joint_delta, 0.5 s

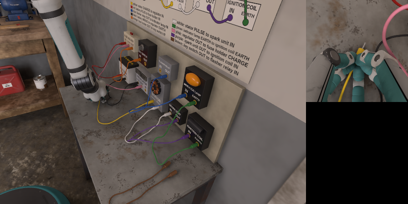R joints 16 55 113 107 38 -55, 600 -2 16, 49 47 -73, 49 -84 -21, 7, tips 0 -12 146, 8 -3 144, 8 9 146, -4 10 145, -9 -5 145. Torso joints 750. Base. Camera 216 -711 553, 59 55 -59, 71 -70 5

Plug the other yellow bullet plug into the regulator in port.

R500495503497499503493t500508496i493503496m493491494r503491495l508505495 B500500500
